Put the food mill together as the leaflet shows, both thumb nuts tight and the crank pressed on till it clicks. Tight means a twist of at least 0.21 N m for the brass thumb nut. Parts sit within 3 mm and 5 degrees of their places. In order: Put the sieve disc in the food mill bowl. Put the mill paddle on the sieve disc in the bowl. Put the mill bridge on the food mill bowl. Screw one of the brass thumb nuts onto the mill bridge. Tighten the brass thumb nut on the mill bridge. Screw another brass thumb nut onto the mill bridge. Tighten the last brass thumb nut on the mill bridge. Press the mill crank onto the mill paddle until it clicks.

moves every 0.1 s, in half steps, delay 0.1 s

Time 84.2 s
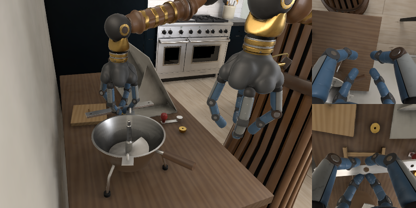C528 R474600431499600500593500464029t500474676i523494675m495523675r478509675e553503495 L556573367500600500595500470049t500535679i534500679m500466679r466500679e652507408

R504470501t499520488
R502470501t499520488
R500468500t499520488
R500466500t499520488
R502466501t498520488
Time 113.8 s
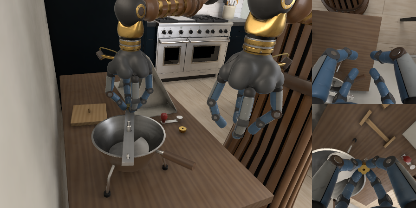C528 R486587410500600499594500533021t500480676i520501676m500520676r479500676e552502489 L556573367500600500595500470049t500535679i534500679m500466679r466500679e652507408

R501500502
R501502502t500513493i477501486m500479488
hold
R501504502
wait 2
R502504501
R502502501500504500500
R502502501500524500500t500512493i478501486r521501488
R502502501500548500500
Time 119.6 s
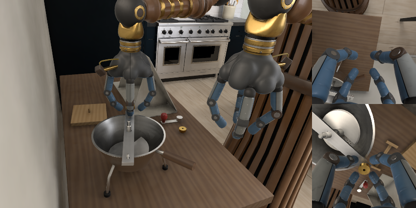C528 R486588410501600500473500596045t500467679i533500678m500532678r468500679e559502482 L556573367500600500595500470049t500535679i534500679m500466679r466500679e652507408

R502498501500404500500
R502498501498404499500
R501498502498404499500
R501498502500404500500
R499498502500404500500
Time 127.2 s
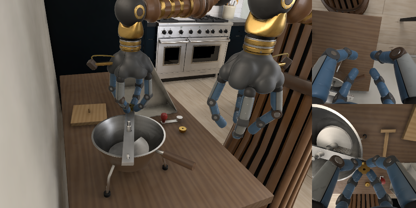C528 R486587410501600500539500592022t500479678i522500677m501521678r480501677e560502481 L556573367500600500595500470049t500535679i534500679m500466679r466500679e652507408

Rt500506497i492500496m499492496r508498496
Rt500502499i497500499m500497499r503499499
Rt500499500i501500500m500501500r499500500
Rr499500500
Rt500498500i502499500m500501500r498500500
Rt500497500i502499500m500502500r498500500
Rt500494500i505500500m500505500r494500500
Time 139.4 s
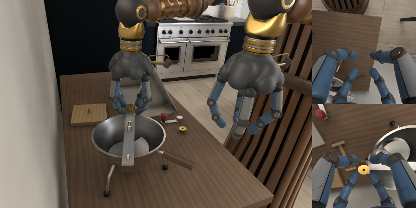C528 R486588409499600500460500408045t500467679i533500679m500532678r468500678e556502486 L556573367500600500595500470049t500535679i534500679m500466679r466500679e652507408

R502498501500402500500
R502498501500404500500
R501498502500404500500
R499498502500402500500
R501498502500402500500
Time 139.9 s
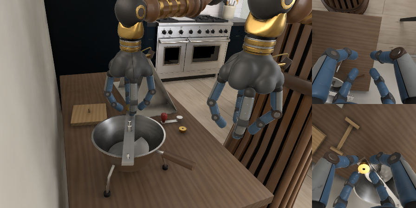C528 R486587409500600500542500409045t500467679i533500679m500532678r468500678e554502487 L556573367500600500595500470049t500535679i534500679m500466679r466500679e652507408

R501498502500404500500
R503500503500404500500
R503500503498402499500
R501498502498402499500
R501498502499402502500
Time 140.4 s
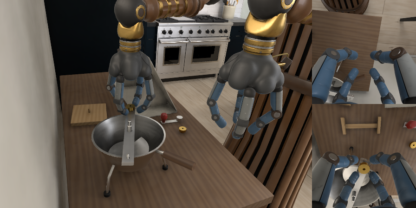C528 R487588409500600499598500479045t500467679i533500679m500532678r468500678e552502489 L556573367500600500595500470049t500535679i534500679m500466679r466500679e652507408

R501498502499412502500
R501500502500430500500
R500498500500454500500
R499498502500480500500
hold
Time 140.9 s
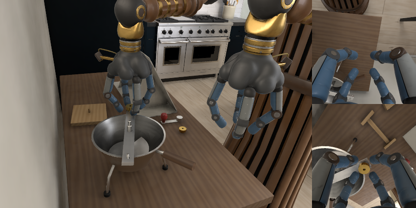C528 R486588409500600499590500543045t500467679i533500679m500532678r468500678e551502489 L556573367500600500595500470049t500535679i534500679m500466679r466500679e652507408

hold
hold
Rt500505501i494500500m500496501r504500501
Rt500511501i489500500m500490501r510500501
Rt500503499i495500498m500496499r504500499
Rt500511495i484500493m500484493r516500493
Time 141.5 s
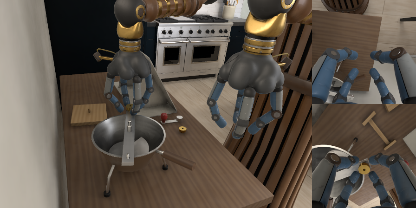C528 R486587410500600499590500543033t500474680i526500679m500527680r473500680e551502489 L556573367500600500595500470049t500535679i534500679m500466679r466500679e652507408

Rt500504500i496500500m500495500r504500500
Rt500506498i493500498m500492497r508500497
Rt500510494i484500490m500483490r517500490
Rt500514491i478500486m500477485r523500486
R502498501500512500500t500511494i482501489m500482489r519501489
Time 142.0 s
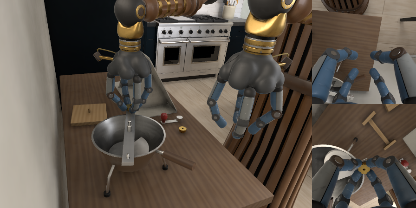C528 R486588410500600499590500543021t500480677i520499676m500521677r479500677e551502489 L556573367500600500595500470049t500535679i534500679m500466679r466500679e652507408

R502496501500536500500
R502498501500560500500
R502498501500582500500r518500489
R502498501500594500500
R502498501500598500500
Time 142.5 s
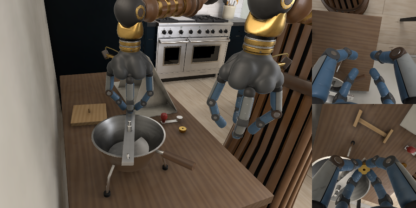C528 R486588409500600499600500492021t500480677i520499676m501521677r480500677e552502488 L556573367500600500595500470049t500535679i534500679m500466679r466500679e652507408

R502498501500598500500
R502498501500598500500
R502498501500598500500
R502498501500596500500
R502498501500596500500
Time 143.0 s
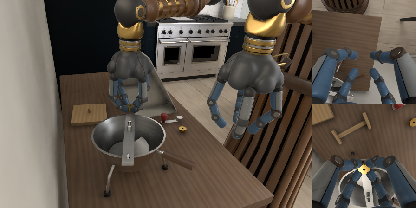C528 R486588409500600500553500415021t500480677i520499676m501521677r480500676e554502487 L556573367500600500595500470049t500535679i534500679m500466679r466500679e652507408

R502500501500598500500
R500500500500598500500
R500498500500598500500
R502498501500598500500i482503489m498483490r517500490
R502498501500598500500
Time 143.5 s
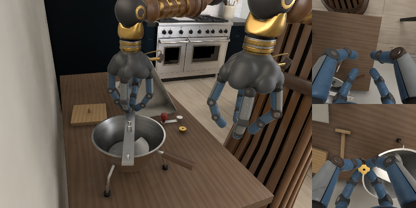C528 R486588409500600500464500407021t500480677i520499676m501521676r480500676e556502486 L556573367500600500595500470049t500535679i534500679m500466679r466500679e652507408

R500498500500596500500
R500498500500596500500
R499498502500598500500t500511494r519501490
R499498502500598500500
R499498502500598500500
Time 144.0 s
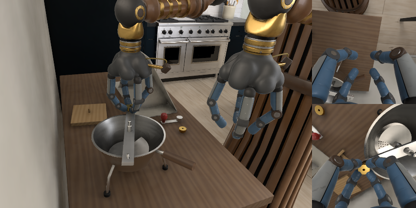C528 R486588409501600501404501473021t500480677i520500676m500521676r479499677e557502484 L556573367500600500595500470049t500535679i534500679m500466679r466500679e652507408

R502498501499598502500
R502498501499598502500
R502498501500598500500
R501498502500598500500e508498488
R501498502500596500500i483501490m501482490r519502489
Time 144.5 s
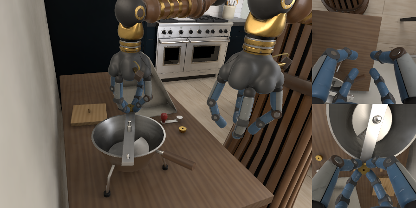C528 R486588409501600500421501562021t500480677i520500676m499521677r479499677e559502482 L556573367500600500595500470049t500535679i534500679m500466679r466500679e652507408

R501498502500596500500
R501498502499598502500
R501498502499598502500
R501498502500592500500
R501500502500576500500
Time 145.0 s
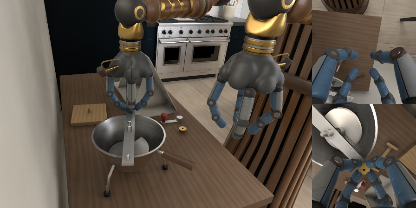C528 R486588410501600499502501600021t500480677i520500676m501521677r479500677e560502481 L556573367500600500595500470049t500535679i534500679m500466679r466500679e652507408

R501500502500556500500
R503498503500528500500
hold
hold
R501498502500500500500t500507496i488501494m499488494r512500494
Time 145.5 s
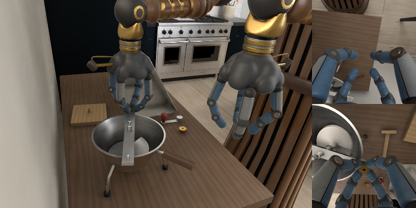C528 R486588410501600499535500594021t500480677i520500676m501521677r480500677e561502481 L556573367500600500595500470049t500535679i534500679m500466679r466500679e652507408

Rt500502499i497500499m500497499r503500499
Rt500499500i501500500m500501500r499500500
Rt500499500i501500500m500501500r499500500
Rt500498499i502500499m500502499r498500499
R502500501t500498500m500502500r498500500
Rt500492500i508500500m500508500r492500500
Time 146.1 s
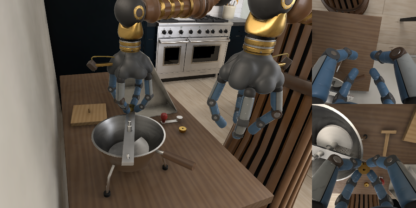C528 R486588410501600499535500594027t500477677i523499676m501524677r477500677e561502481 L556573367500600500595500470049t500535679i534500679m500466679r466500679e652507408

Rt500492501i509500501m500508501r492500501
Rt500493501i507501502m499506501r493500501
Rt500496501i504501502m499503501
R501498502500492500500t500498501r498500501
R501498502500472500500t500499501i501500501m500502501
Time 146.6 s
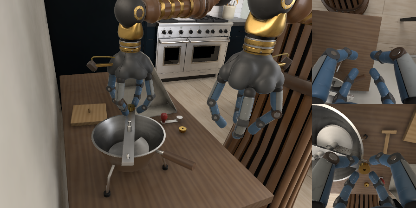C528 R486588410501600499533500594044t500468678i532500678m500531678r468500678e561502481 L556573367500600500595500470049t500535679i534500679m500466679r466500679e652507408

R501500502499448502500
R501500502499424502500
R501500502500408500500
R501500504500402500500
R501500502500402500500
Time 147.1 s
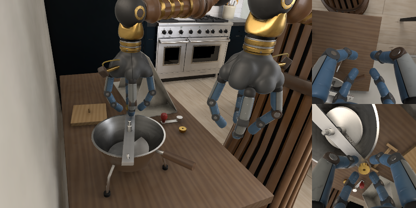C528 R486588410501600500462501593045t500468678i533500679m500533679r468500679e560502482 L556573367500600500595500470049t500535679i534500679m500466679r466500679e652507408

R501498502500404500500t500499501
R501498502500402500500
R501498502500402500500
R501498502500404500500
R504498501500402500500
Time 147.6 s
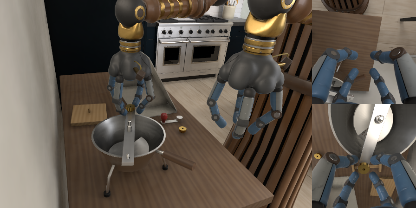C528 R485588410500600500403500526046t500467679i533506679m500533679r468500679e558502484 L556573367500600500595500470049t500535679i534500679m500466679r466500679e652507408

R504498501500402500500i499495499
R506500500500402500500
R506498502500402500500t500502499i501492500
R502498501500402500500i501496501
R499498502500402500500i501499501
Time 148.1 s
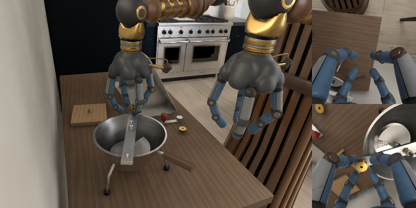C528 R486588409500600500422500437046t500467679i533499678m500533679r468500679e557502485 L556573367500600500595500470049t500535679i534500679m500466679r466500679e652507408

R499498502500402500500
R499498502500402500500i500501500
R501498502500404500500
R503498503500404500500
R503498503500402500500
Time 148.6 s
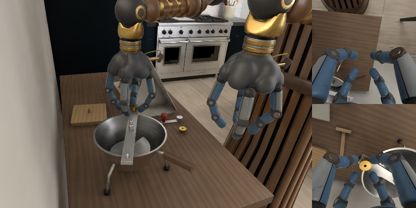C528 R486588409500600500504500400046t500467679i533500679m500533679r468500679e556502486 L556573367500600500595500470049t500535679i534500679m500466679r466500679e652507408

R502498501500402500500
R499498502500404500500
R501498502500402500500
R501498502500402500500
R502498501499404502500
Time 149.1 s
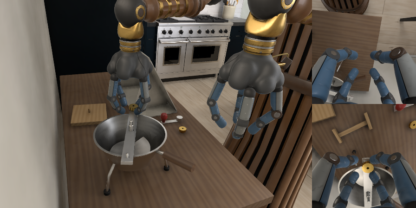C528 R486588409500600500583500444046t500467679i533500679m500533679r468500679e554502487 L556573367500600500595500470049t500535679i534500679m500466679r466500679e652507408

R502500501498404501500
R501500502500402500500
R499500502500404500500
R500498500500418500500
R502498501500438500500
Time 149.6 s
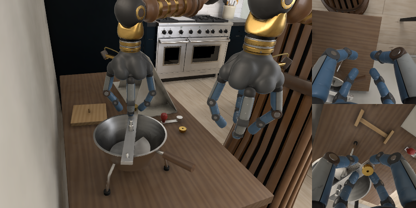C528 R486588409500600499596500528047t500467679i533500679m500534679r468500679e552502489 L556573367500600500595500470049t500535679i534500679m500466679r466500679e652507408

R501498502500464500500
Rm500498500
Rm500499500
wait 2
R503498503
R507498504m500499499
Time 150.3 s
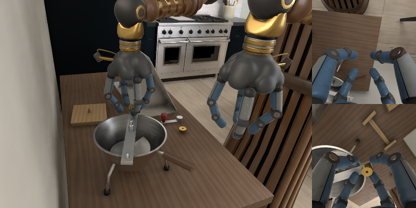C528 R486588409500600500590500543046t500467679i533500679m500533679r468500679e551502489 L556573367500600500595500470049t500535679i534500679m500466679r466500679e652507408

R509498505
R511498505
R511498507
R509498506
R505498505
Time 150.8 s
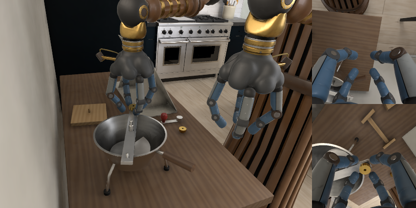C528 R489588410500600500590500543045t500467679i533500679m500532678r468500679e554502490 L556573367500600500595500470049t500535679i534500679m500466679r466500679e652507408

hold
hold
R502498501
Rt500503500i498500500m500499501r501500501
Rt500508500i492500500m500493501r507500501
Rt500508500i492500500m500492500r508500500
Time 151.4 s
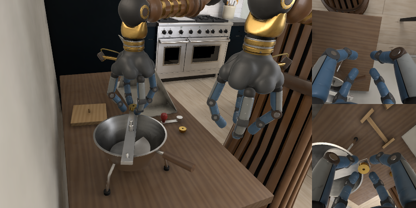C528 R489587411500600500590500543043t500469679i532500679m500532679r468500679e554502491 L556573367500600500595500470049t500535679i534500679m500466679r466500679e652507408

Rt500506497i491500496m500491496r509500496
Rt500502500i498500500m500498500r503500500
Rt500501500i499500500m500499500r502500500
Rt500508497i489500495m500489495r512500495
Rt500517491i476500486m500476486r524500486
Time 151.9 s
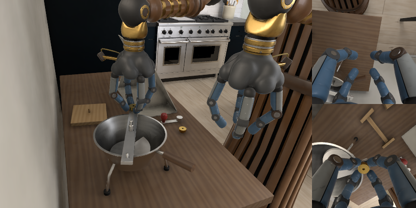C528 R489587411500600500590500543028t500477678i524500678m500524678r476500679e554502490 L556573367500600500595500470049t500535679i534500679m500466679r466500679e652507408

Rt500517490i477500486m500476486r525500485
Rt500510495i487500493m500487493r515500491
R501496502498502499500t500509496i488500495m500488494r514500493
R501496502500520500500t500508496i489500495
R501496502500544500500m500489494r513500493
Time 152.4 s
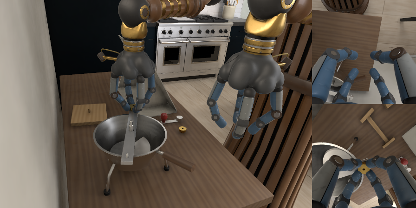C528 R489588410500600499594500533021t500479678i520500677m500521677r479500678e554503490 L556573367500600500595500470049t500535679i534500679m500466679r466500679e652507408

R502498501500568500500
R502498501500586500500t500509495i487500493m499487493r515499492
R502498501500592500500t500510494i486500492m499485492r516499491
R502498501500594500500i487500493m499486493
R502498501500594500500r515499492
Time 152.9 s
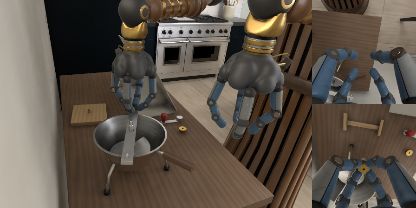C528 R489588410500600499592500461021t500479677i520500677m500520677r479500677e555503489 L556573367500600500595500470049t500535679i534500679m500466679r466500679e652507408

R501498502500594500500
R501498502500594500500
R501498502500594500500
R501498502500584500500
R502498501500568500500
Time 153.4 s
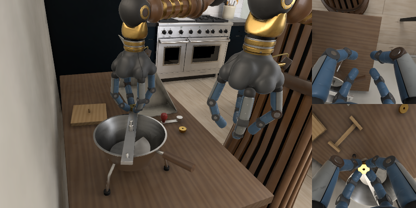C528 R489588410500600500530500404021t500479677i520500677m500520677r479500677e557503489 L556573367500600500595500470049t500535679i534500679m500466679r466500679e652507408

R502498501500546500500
R501498502500520500500
Ri486501492m498486492r516499491
Rt500506497i492501496m498492496r510499495
hold
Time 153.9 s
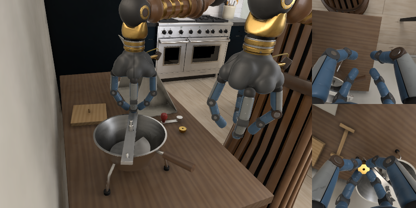C528 R489588410500600500509500400021t500479677i520500677m500520677r479500677e557503488 L556573367500600500595500470049t500535679i534500679m500466679r466500679e652507408

R501498502500512500500
R502498501500532500500
R502498501500556500500
R502498501500576500500t500507496i491500495m499490495r511499494
R502498501500588500500t500509496i489500494m499489494r513499493
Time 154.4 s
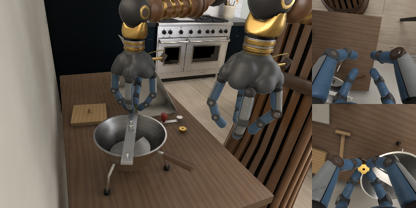C528 R488588410500600500470500405022t500479677i520500677m499520677r479500678e557503488 L556573367500600500595500470049t500535679i534500679m500466679r466500679e652507408

R502498501500592500500t500510495i487500493m499487493r515499492
R502498501500592500500i487500493m499486492r516499491
R502498501500592500500
R501498502500592500500m499487493
R501498502500592500500
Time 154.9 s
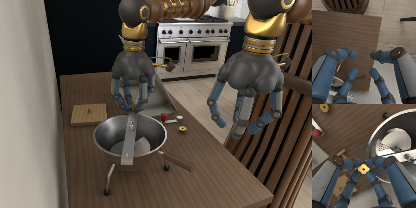C528 R488588410500600501408500462021t500479678i520500676m499520676r479500677e558503486 L556573367500600500595500470049t500535679i534500679m500466679r466500679e652507408

R501498502500584500500
R501498502500566500500
R501500502500542500500
R503500503498520499500
Ri488500494r515499492
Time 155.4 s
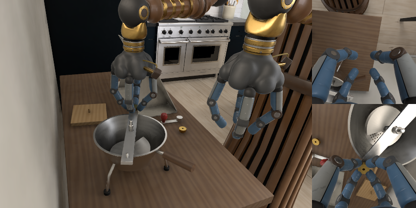C528 R488588410501600500401501514021t500479677i520500676m500520676r479500677e559503486 L556573367500600500595500470049t500535679i534500679m500466679r466500679e652507408

hold
hold
R501498502502520501500
R501498502502544501500
R501500502500568500500
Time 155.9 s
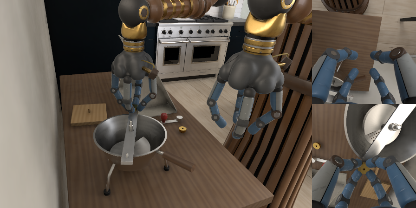C528 R488588410501600501407500536021t500479678i520499677m500520676r479500677e559503485 L556573367500600500595500470049t500535679i534500679m500466679r466500679e652507408

R501500502500584500500
R501500502500592500500
R502500501500594500500
R502500501500592500500m497488494r514497493
R502500501500592500500i488503494m495488494r513495493
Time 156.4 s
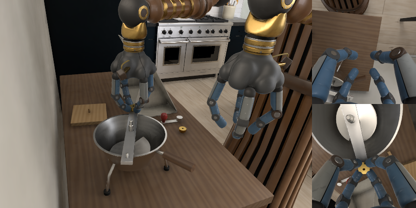C528 R488588411501600500458501591021t500479678i520497677m503520676r480502677e560503484 L556573367500600500595500470049t500535679i534500679m500466679r466500679e652507408

R502500501500594500500
R502500501500592500500i488506494m493488494r513493493
R502500501500576500500i488507494m491488494r513490493
R504500501500556500500i490511495m489488494r514486493
R504498501500532500500i491514495m487489494r513484493
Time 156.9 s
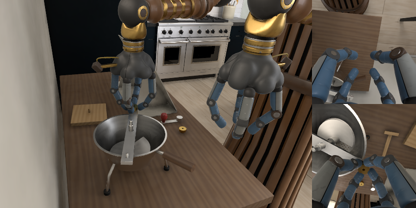C528 R488588411501600499530500595020t500480677i519493676m506520676r479508677e561503484 L555573367500600500595500470049t500535679i534500679m500466679r466500679e652507408

Rt500509495i492515495m486490494
Rt500509495i492506496m487491495
R502500499t500510495i490502495m496491495r514490492
R502500501500502500500t500507496i492500496m498492496r510498494
Rt500502499i497500499m500497499r503500499
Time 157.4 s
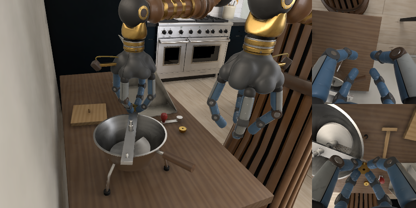C528 R489588411501600499535500594021t500479677i520504677m496521677r479496677e561503483 L556573367500600500595500470049t500535679i534500679m500466679r466500679e652507408

Rt500499500i501500500m501500500r499501500
Rt500498500m500501500r499501500
R502500501t500498500i502500500m500501500r498500500
Rt500497500i502500500m500502500r497500500
Rt500494500i506500500m500506500r494501500
Rt500492501i509498501m502510501r492502501
Ri508497501m502508501r493502501
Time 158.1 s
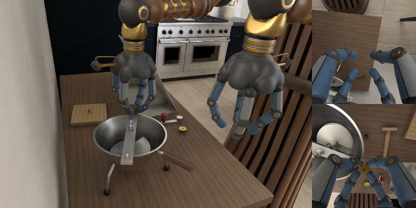C528 R489588410501600499535500594033t500473678i526504677m497526677r474497677e561503483 L556573367500600500595500470049t500535679i534500679m500466679r466500679e652507408

Rt500496501i505497501m502505501r495502501
Rt500497501
R502492501i501499501
R502488501500496500500t500498501
R502490501500476500500
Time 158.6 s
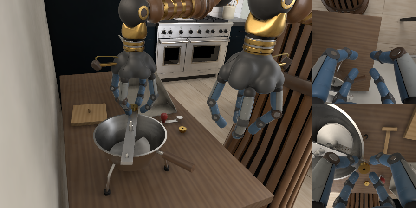C528 R489587410501600499535500594045t500467679i532500679m500532678r468500679e561503483 L556573367500600500595500470049t500535679i534500679m500466679r466500679e652507408

R501496502499452502500
R501498502499430502500t500501500
R503500505500414500500
R503498503500406500500
R501498502500406500500
